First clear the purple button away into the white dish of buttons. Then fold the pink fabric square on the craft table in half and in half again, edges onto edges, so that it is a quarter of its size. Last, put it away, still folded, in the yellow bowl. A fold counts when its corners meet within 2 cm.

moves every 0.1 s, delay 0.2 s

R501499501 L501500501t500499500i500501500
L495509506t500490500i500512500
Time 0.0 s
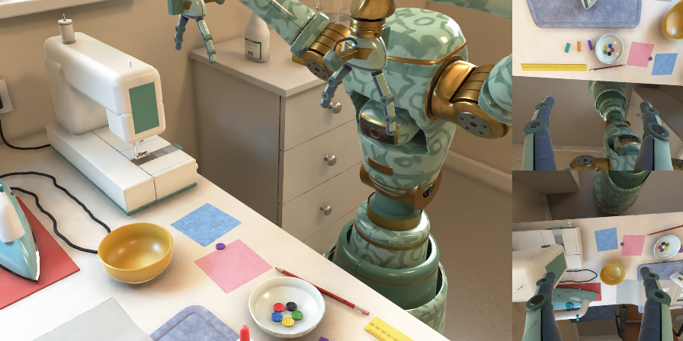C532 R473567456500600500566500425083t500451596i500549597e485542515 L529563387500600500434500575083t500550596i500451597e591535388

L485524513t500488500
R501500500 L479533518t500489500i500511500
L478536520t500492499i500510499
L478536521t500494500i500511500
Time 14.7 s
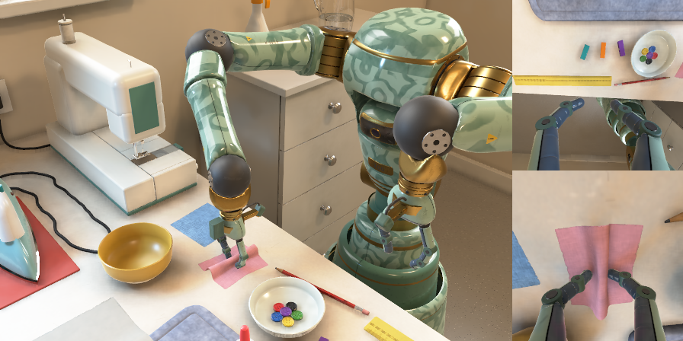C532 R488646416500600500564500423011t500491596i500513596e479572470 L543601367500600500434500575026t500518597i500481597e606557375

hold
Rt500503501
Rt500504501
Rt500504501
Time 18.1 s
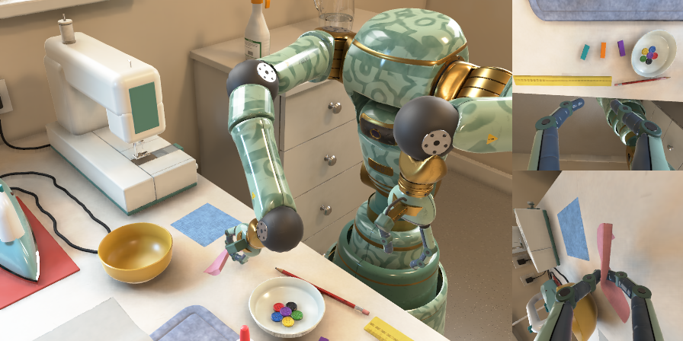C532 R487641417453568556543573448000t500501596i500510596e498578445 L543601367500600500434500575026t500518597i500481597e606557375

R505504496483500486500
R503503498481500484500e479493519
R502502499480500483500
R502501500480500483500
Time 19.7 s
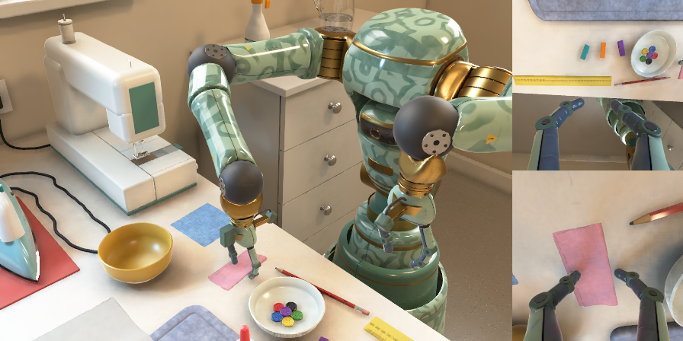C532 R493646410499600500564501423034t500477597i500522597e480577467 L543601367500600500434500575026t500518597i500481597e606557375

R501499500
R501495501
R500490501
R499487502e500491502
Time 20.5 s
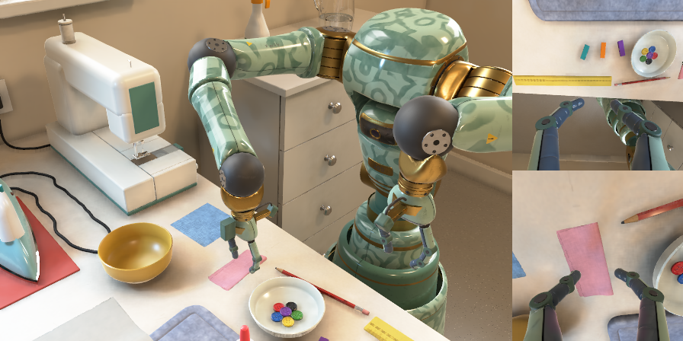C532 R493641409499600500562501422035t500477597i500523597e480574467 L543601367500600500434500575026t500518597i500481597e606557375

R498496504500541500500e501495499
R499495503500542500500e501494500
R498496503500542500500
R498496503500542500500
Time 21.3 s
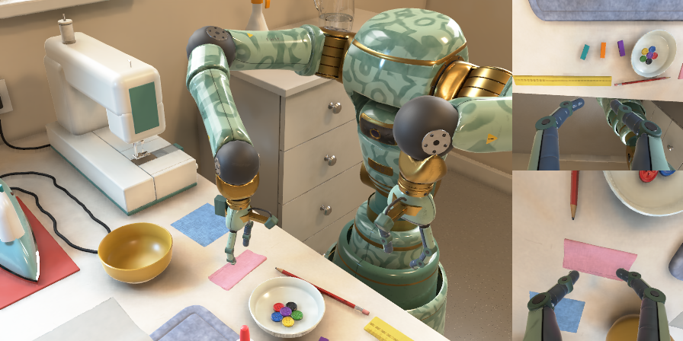C532 R492637411500600500452500412038t500476597i500524597e480570468 L543601367500600500434500575026t500518597i500481597e606557375

hold
R500499501500501500500
hold
R501501502
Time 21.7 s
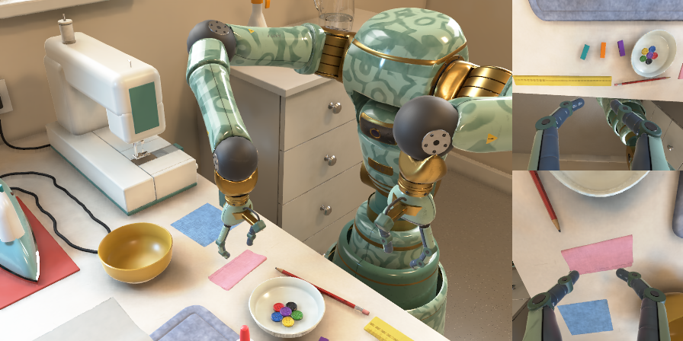C532 R491636412500600500423500436038t500476597i500524597e480567469 L543601367500600500434500575026t500518597i500481597e606557375

R502507500500494500500
R502514499500489500500
R502515499500490500500
R501513500500493500500
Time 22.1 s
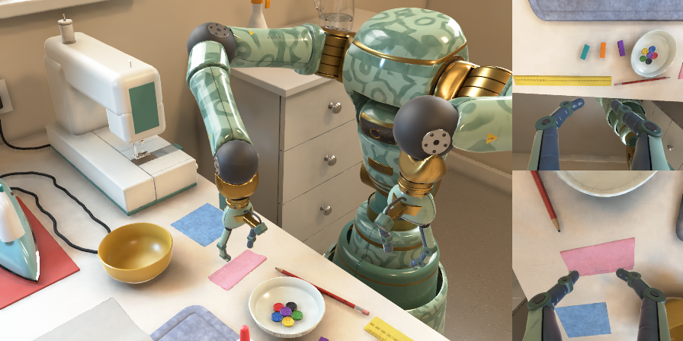C532 R492640411500600500429500430038t500476597i500524597e480570468 L543601367500600500434500575026t500518597i500481597e606557375

R501510501
R501508501
R500508501
R500508501
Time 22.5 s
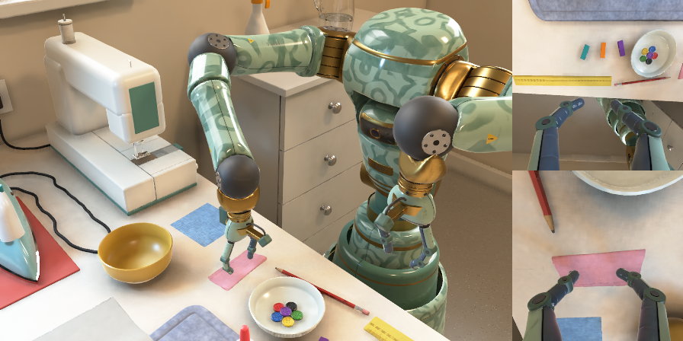C532 R492644411500600501433500426038t500476597i500524597e480573466 L543601367500600500434500575026t500518597i500481597e606557375

hold
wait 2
R501502502
R501503502
hold
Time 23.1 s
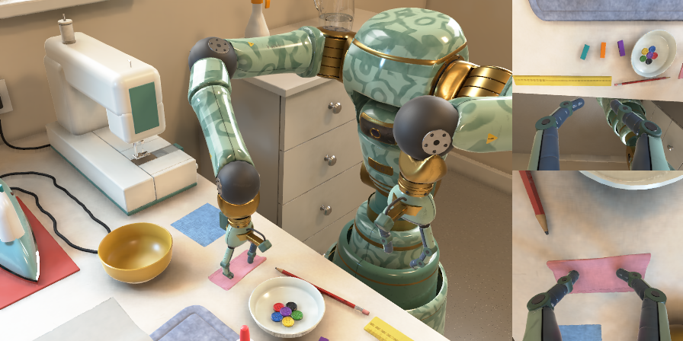C532 R492646411500600500433500426038t500476596i500524596e480574466 L543601367500600500434500575026t500518597i500481597e606557375

Ri500500501
hold
hold
Rt500505500i500495501
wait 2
Rt500505500i500495500
R500504502500500500500t500505500
Rt500505500i500500501
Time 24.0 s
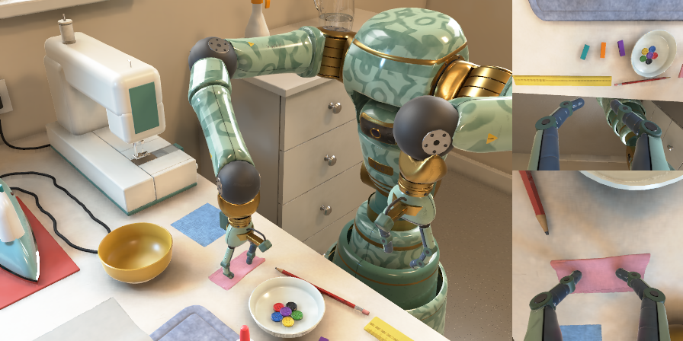C532 R492646411500600500433500426033t500479596i500523596e480574466 L543601367500600500434500575026t500518597i500481597e606557375

R500503502t500505500i500501500
hold
Rt500505500
hold
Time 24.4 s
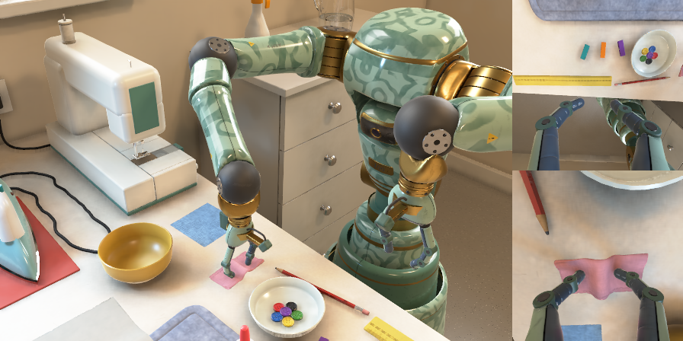C532 R492646411500600500433500426028t500483596i500522596e480574466 L543601367500600500434500575026t500518597i500481597e606557375

R500503501
Rt500504501i500501501
hold
Rt500504501
Rt500505500
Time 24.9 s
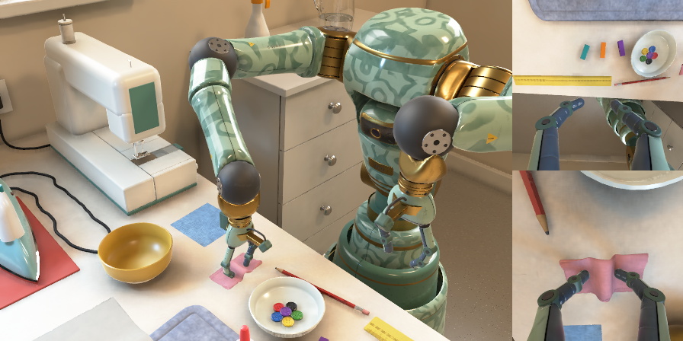C532 R492646411500600500433500426023t500488596i500522596e480574466 L543601367500600500434500575026t500518597i500481597e606557375

Rt500505500
Rt500504500
Rt500504501
Rt500503501
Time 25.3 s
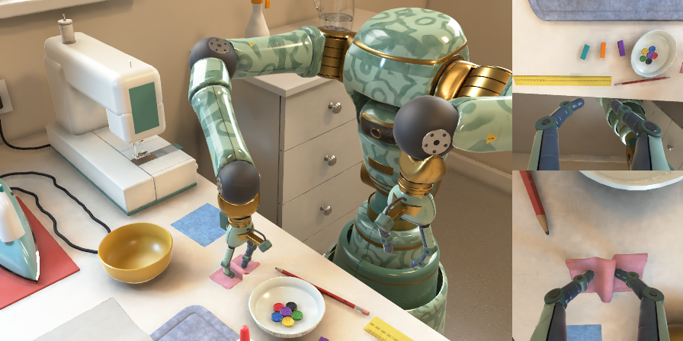C532 R492646411500600500433500426018t500493596i500522596e480574466 L543601367500600500434500575026t500518597i500481597e606557375

Rt500503501
Rt500504501
hold
Rt500499500i500498500
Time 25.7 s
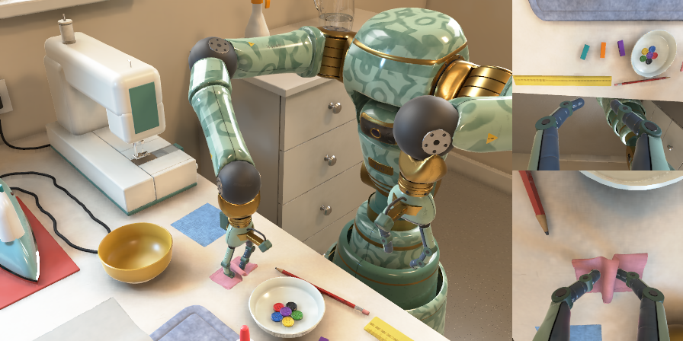C532 R492646411500600500433500426012t500499596i500522596e480574466 L543601367500600500434500575026t500518597i500481597e606557375

Rt500503498i500490499
Rt500507495i500484496
Rt500508495i500483495
Rt500507496i500487496
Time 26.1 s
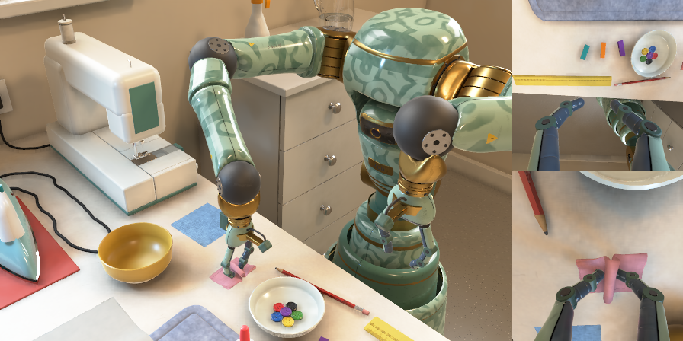C532 R492646411500600500433500426005t500503595i500518595e480574466 L543601367500600500434500575026t500518597i500481597e606557375

hold
hold
R501495502497500502500i500487497
R501489502495500504500
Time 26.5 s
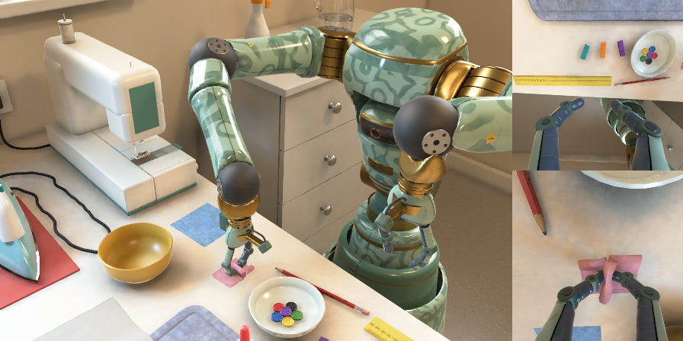C532 R492647411500600500433500426000t500504594i500515595e480574466 L543601367500600500434500575026t500518597i500481597e606557375

R501485502494500505500i500487496
R499485500493500507500t500508495i500487495
R498488499488500511500
R498492499483500515500
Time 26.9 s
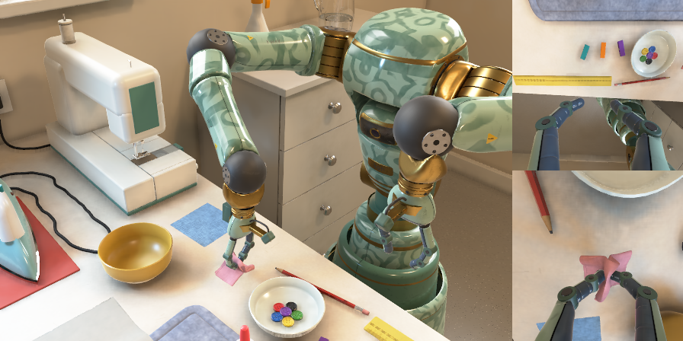C532 R492642411492599491434488426000t500504595i500515595e480569468 L543601367500600500434500575026t500518597i500481597e606557375

R498494499481500517500
R497494498481500517500e496504506
R497494497480500517500e494512506
R496495497480500517500e495514503
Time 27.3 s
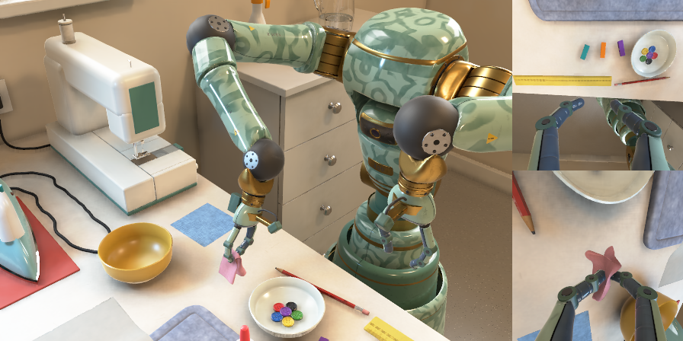C532 R490638409469589466441454434000t500504594i500515595e479566471 L543601367500600500434500575026t500518597i500481597e606557375

R496495497480500517500e498514499 Le498498500
R497496497482500516500
R498497498488500510500
hold
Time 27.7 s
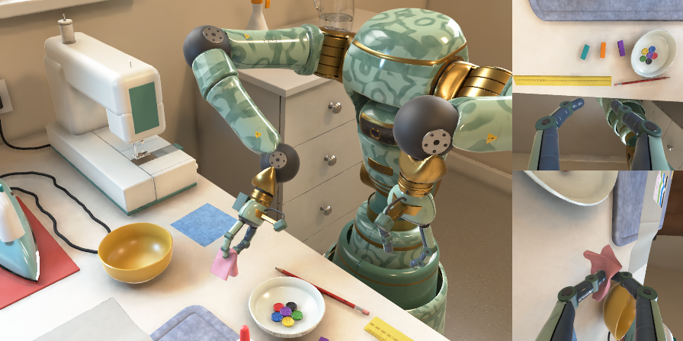C532 R488636407449566444456425451000t500504594i500515596e478572472 L543601367500600500434500575026t500518597i500481597e606557375

R500499501499500501500
hold
R501501502
R505509506e498512501
R510516511501500500500e497521502
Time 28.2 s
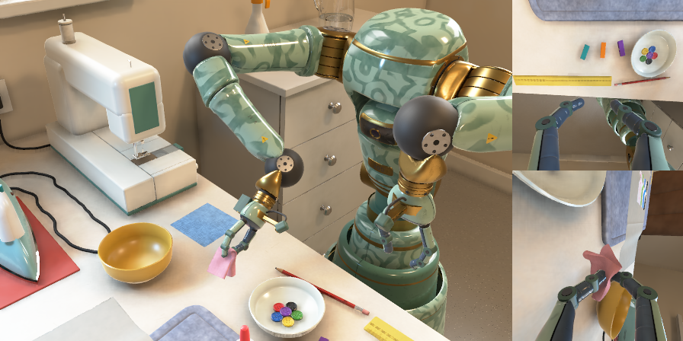C532 R488636406447561441459421455000t500504594i500515596e477574471 L543601367500600500434500575026t500518597i500481597e606557375

R511517513504500497500e497516503
R510514513507500494500
R510511512509500492500
R508508510510500491500
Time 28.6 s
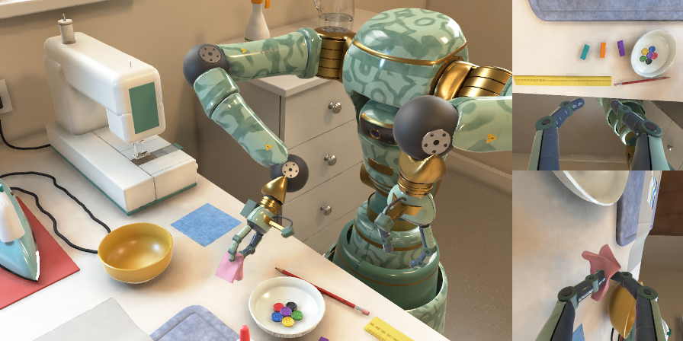C532 R491642410448564443457423452000t500504594i500515596e477579472 L543601367500600500434500575026t500518597i500481597e606557375

R507505509513500488500
R505503508516500485500
R504501506519500483500e501485500
R503499504520500483500e503486496
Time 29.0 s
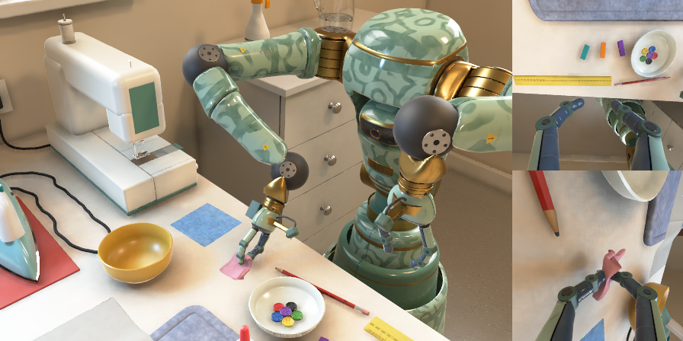C532 R495646415461582457446442439000t500504594i500515595e476578473 L543601367500600500434500575026t500518597i500481597e606557375

R503498503519500483500e504491494
R502499503518500483500t500508496
R502498502515500485500t500500499i500491498
R502498502512500489500t500485502i500501500
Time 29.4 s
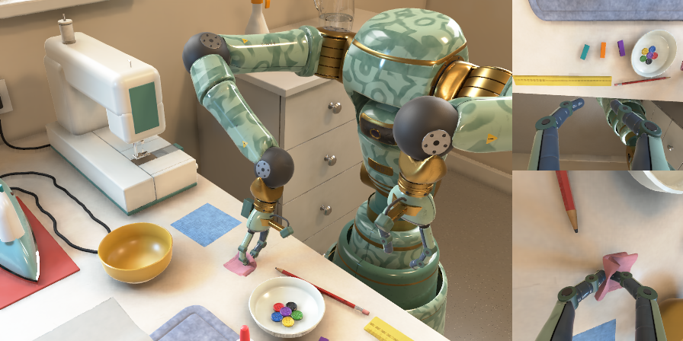C532 R497647416481596480436472428000t500504594i500515595e477573472 L543601367500600500434500575026t500518597i500481597e606557375

R501498502508500493500t500475502i500507501
R502499503505500496500t500476501i500510501
Ri500508501
R501499503t500495500
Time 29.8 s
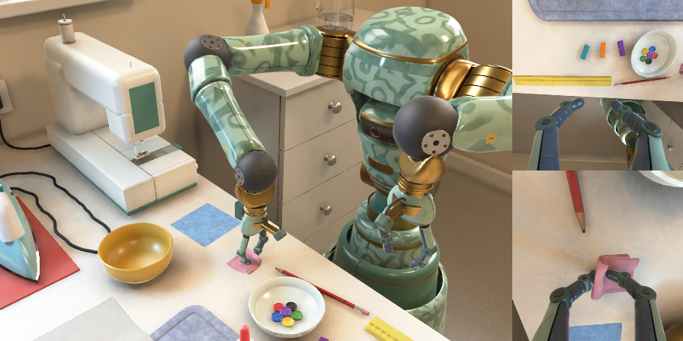C532 R498646417499600499433498425019t500487597i500517596e478575471 L543601367500600500434500575026t500518597i500481597e606556375

R501499503t500499500i500503501
hold
R501499502i500502501
R502499503
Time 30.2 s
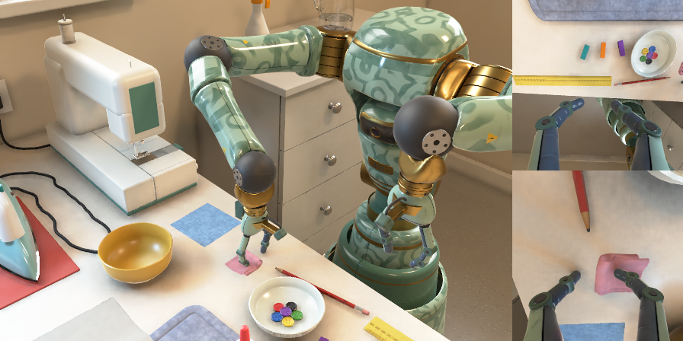C532 R498646418499600500433500425033t500477597i500522596e478575471 L543601367500600500434500575026t500518597i500481597e606556375

hold
R501500503
R501500502500500499500
R501499502i500499499
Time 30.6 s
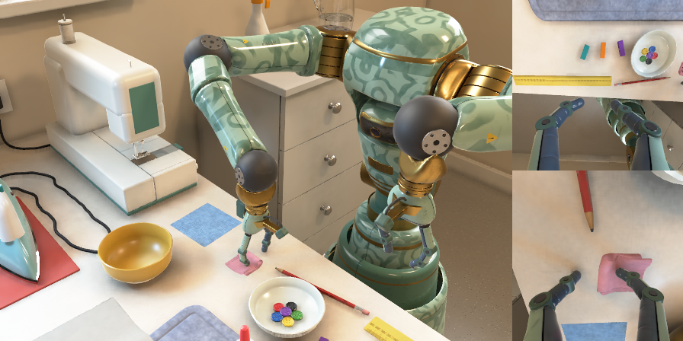C532 R499646418499600500433499426035t500478596i500524597e478574471 L543601367500600500434500575026t500518597i500481597e606556375

R500495501
R500491501i500498499
R500489501i500499500
R500488500t500505500i500495500
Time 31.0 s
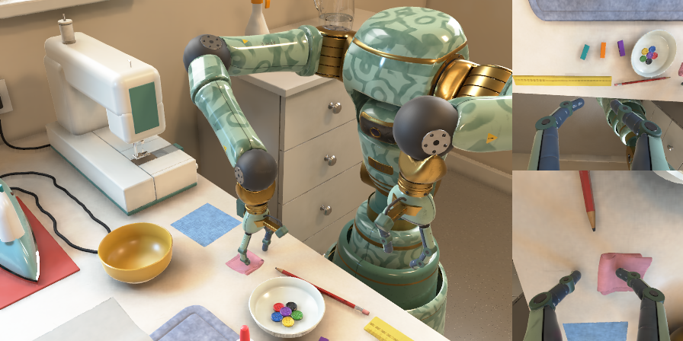C532 R499645418500600500433500426035t500478596i500523597e477574472 L543601367500600500434500575026t500518597i500481597e606556375

R499488499
R498490499t500502500i500497500
R499494501t500505499i500493499
R500497501t500501500i500499500
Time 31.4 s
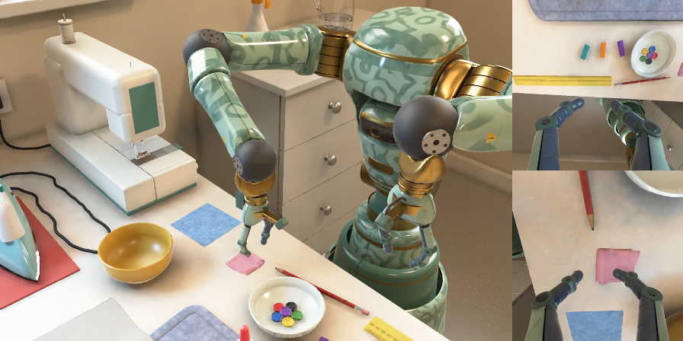C532 R498640418500600500433500426027t500482596i500519597e477571472 L543601367500600500434500575026t500518597i500481597e606556375

Rt500505499i500494499
Rt500499500i500501500
R500501501500501500500
R499506501501507499500
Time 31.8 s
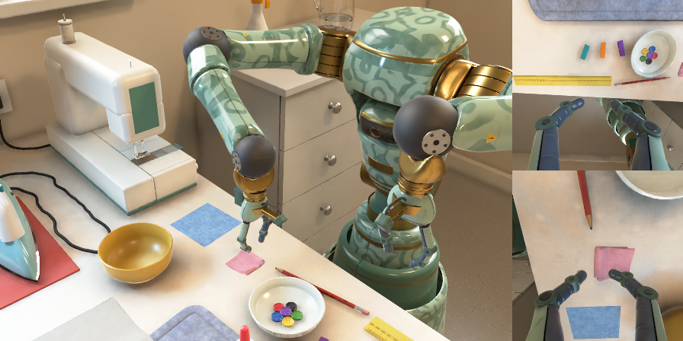C532 R498639418500600500433500426021t500484596i500516596e477571472 L543601367500600500434500575026t500518597i500481597e606556375

R498511501502512498500i500502501
R498512501502509498500e502505494
R499510501e502505494
R500508501
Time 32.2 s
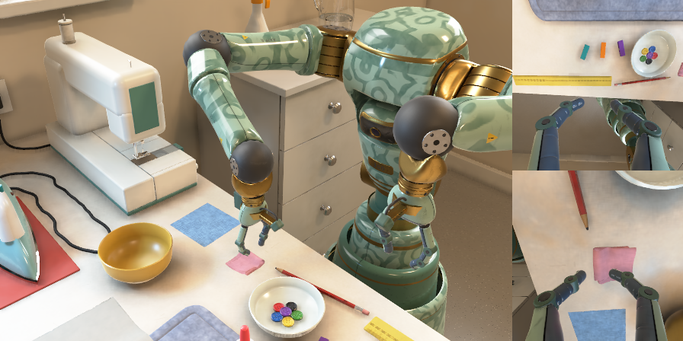C532 R498642418502600502425503433023t500483596i500517597e478573471 L543601367500600500434500575026t500518597i500481597e606557375

R500507501
R500505501
hold
hold
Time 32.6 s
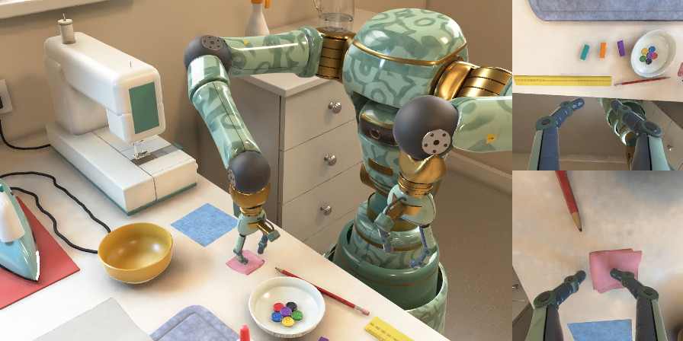C532 R497646417503600502425504434024t500483596i500518597e478575470 L543601367500600500434500575026t500518597i500481597e606557375

R500501501499500502500t500502499i500496499
R499501501498500503500t500507498i500489497
R499501500t500501500i500499500
R499500500t500504500i500494499
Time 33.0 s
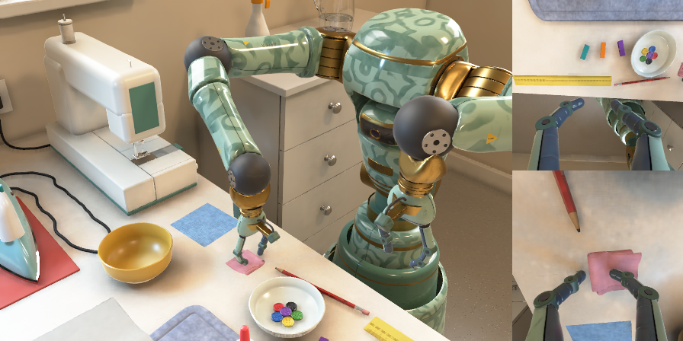C532 R497646417501600501425501434021t500484596i500516596e478575470 L543601367500600500434500575026t500518597i500481597e606557375

R498498500503500496500t500507498i500490497
R497498499507500491500t500510497i500488496
R497498498510500488500t500509497i500489496
R498498498512500487500t500507498i500492497
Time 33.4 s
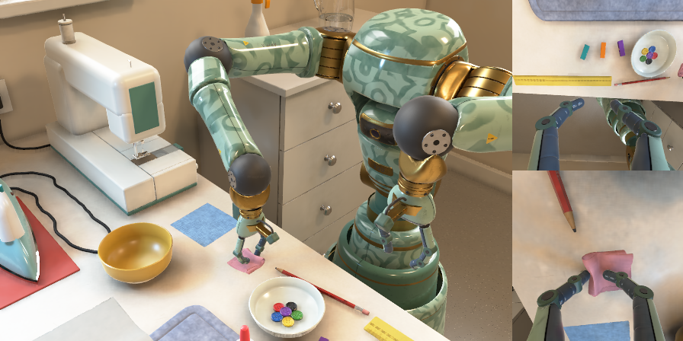C532 R496646417502600502425503434009t500489595i500509594e478575470 L543601367500600500434500575026t500518597i500481597e606557375

R497498498511500488500i500492497
R497499499509500490500
R498499500505500494500t500507497i500491496
Rt500508497i500490496
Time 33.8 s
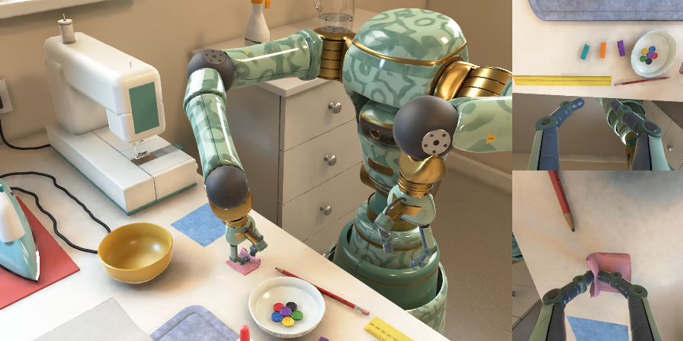C532 R495646416520596518427527437000t500493594i500504594e479580467 L543601367500600500434500575026t500518597i500481597e606557375

hold
hold
Rt500509496i500489495
hold
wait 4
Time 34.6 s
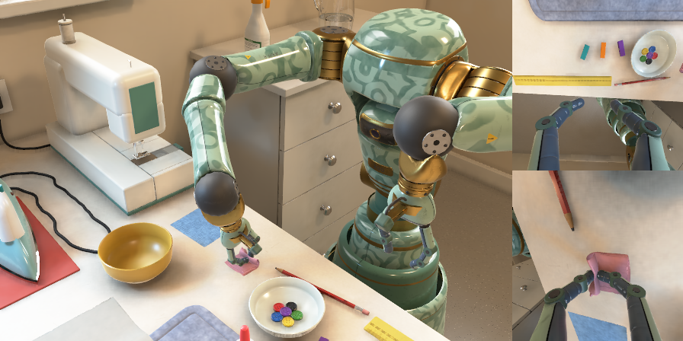C532 R495646415525594522429534438000t500493595i500504595e480582465 L543601367500600500434500575026t500518597i500481597e606557375

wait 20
R501495502495500505500
R501490502490500511500
R501488502488500513500e496478510
R501488502488500513500
R498485502488500514500
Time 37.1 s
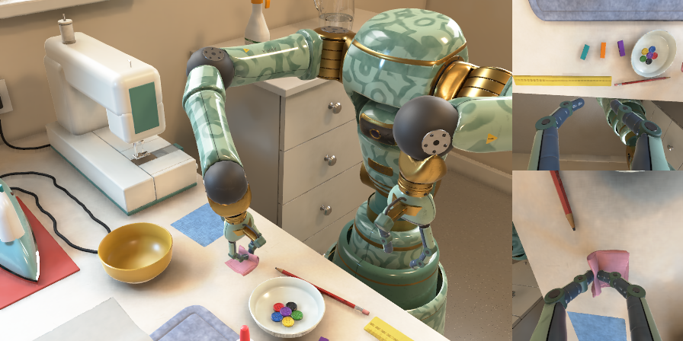C532 R495643415515598514426520436000t500493595i500504595e479579468 L543601367500600500434500575026t500518597i500481597e606557375

R495482501488500514500
R490477500488500513500
R486474499488499513500
R483473499488499513500
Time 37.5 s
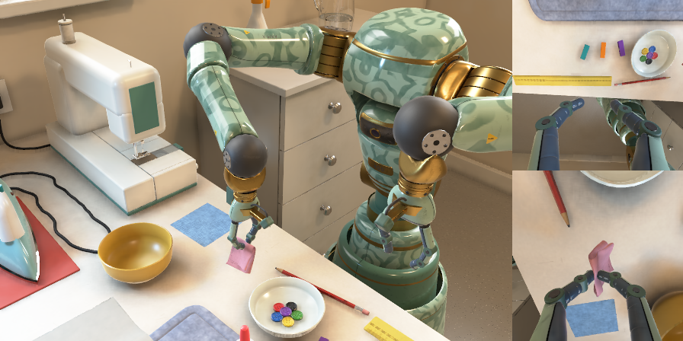C532 R493636415495600496425493434000t500493595i500504595e478569472 L543601367500600500434500575026t500518597i500481597e606557375

R481475499488500513500i500488494
R474480498488500513500
R467486497489500513500e498494512
R460494496489500513500e497500510
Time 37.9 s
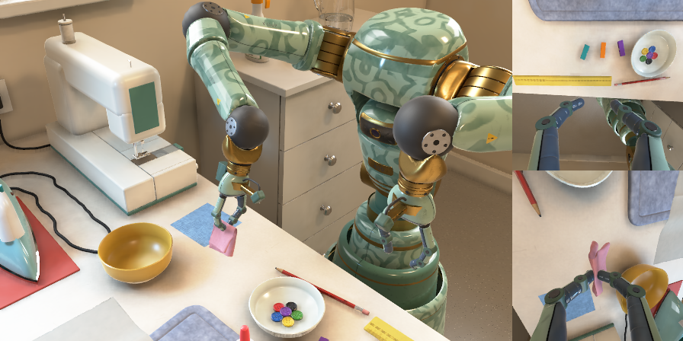C532 R483625413473593476430464438000t500493595i500504595e477561480 L543601367500600500434500575026t500518597i500481597e606557375

R455500494489500512500
R453503494490500511500t500509496
R453503494490500512500
R453503494490500512500
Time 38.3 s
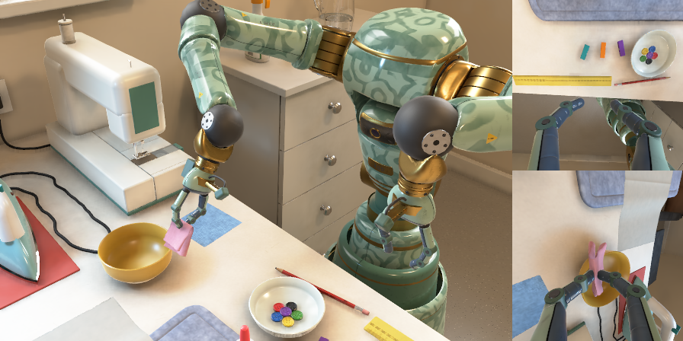C532 R466624411459584464437445445000t500493595i500504595e476562484 L543601367500600500434500575026t500518597i500481597e606557375

R457503495490500511500e494522505
R474501498t500510496e496517503
R491500500498500502500e499506500
R500499501e500502498
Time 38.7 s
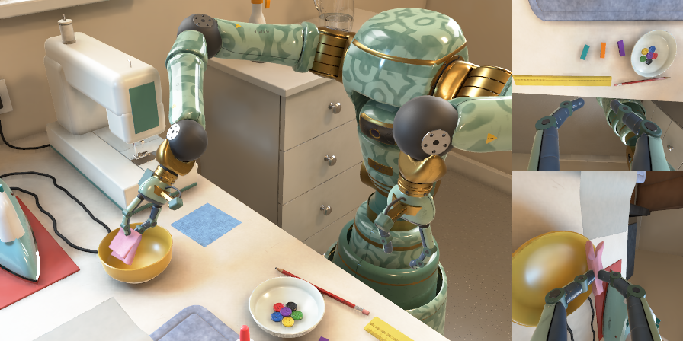C532 R446625408446570453448429454000t500493595i500505595e473571487 L543601367500600500434500575026t500518597i500481597e606557375

Rt500510495i500486493
hold
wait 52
R497507501
R493515501
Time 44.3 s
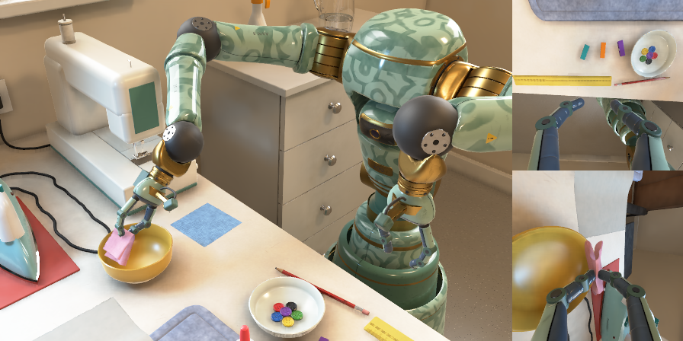C532 R446625408446570453448428454000t500494596i500505596e473571487 L543601367500600500434500575026t500518597i500481597e606557375

R492517501
R494517502
R499516504501500499500
R503515507503500497500
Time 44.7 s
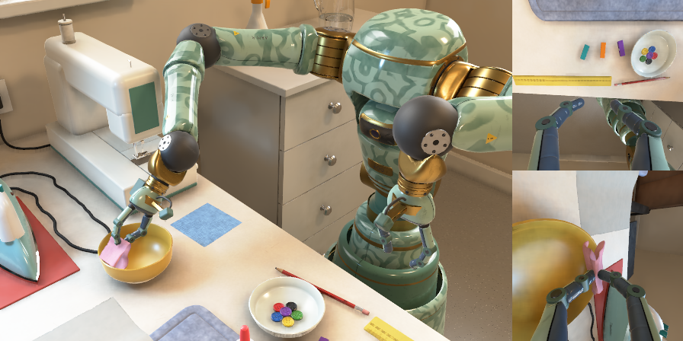C532 R443631408446570453448428454000t500494596i500505596e472576486 L543601367500600500434500575026t500518597i500481597e606557375

R507513508505500495500
R508511508505500493500
R509510508506500492500e501498496
R508510508508500492500e502497493
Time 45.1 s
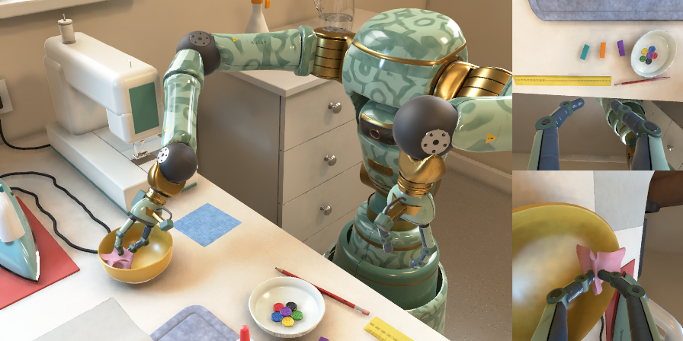C532 R445638411450575456444434450000t500494596i500505596e472577486 L543601367500600500434500575026t500518597i500481597e606557375

R506509506509500490500e502501493
R505508506510500489500e501508493
R504506505511500488500
R504505503511500488500
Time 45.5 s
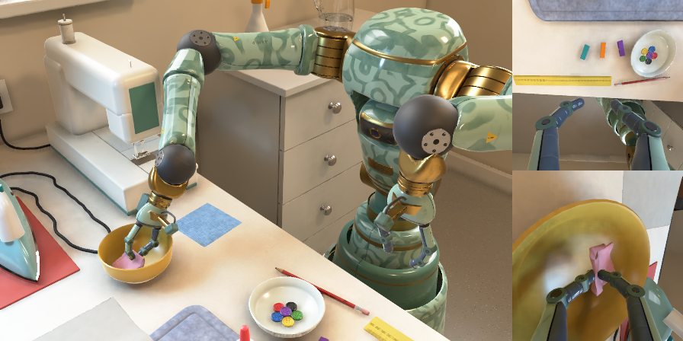C532 R447642413460584464437446444000t500494596i500505596e473577485 L543601367500600500434500575026t500518597i500481597e606557375

R503502502507500492500
hold
hold
R500499501500500500500
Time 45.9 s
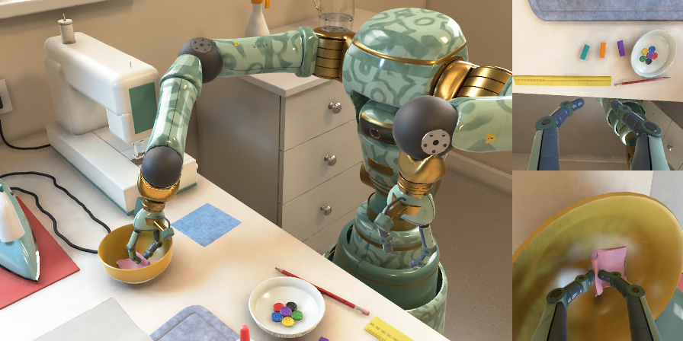C532 R449644414474594477430465438000t500494596i500505596e473579481 L543601367500600500434500575026t500518597i500481597e606557375

hold
hold
hold
R502499502t500505497i500492496
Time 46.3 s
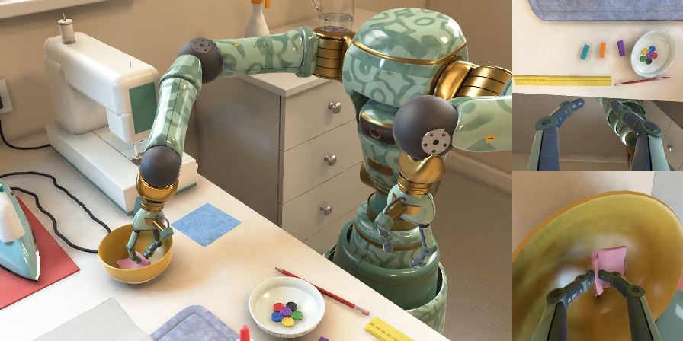C532 R449644414474594477430466438000t500494596i500505596e473579481 L543601367500600500434500575026t500518597i500481597e606557375

R502498503t500497500i500503500
R502498503t500491500i500511501
R502498502t500490501i500513502
R502497502i500510501
R501494502
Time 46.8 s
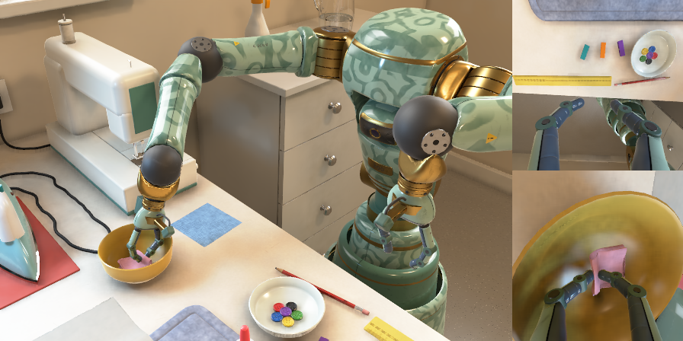C532 R449644415474594477430466438010t500488596i500510596e473579482 L543601367500600500434500575026t500518597i500481597e606557375

R501490501i500501500
R502483501
R502476503
R504470505
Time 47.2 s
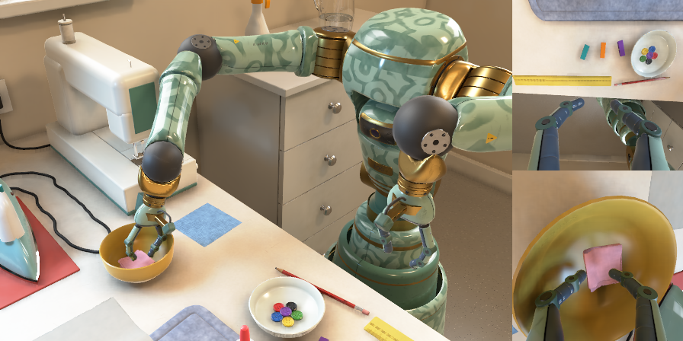C532 R450642415474594477430466438023t500483597i500516597e473577483 L543601367500600500434500575026t500518597i500481597e606557375

R507465507t500501500e501481509 Le497499500
R510461510e501479513
R513463511e502479513
R509476508e501489508
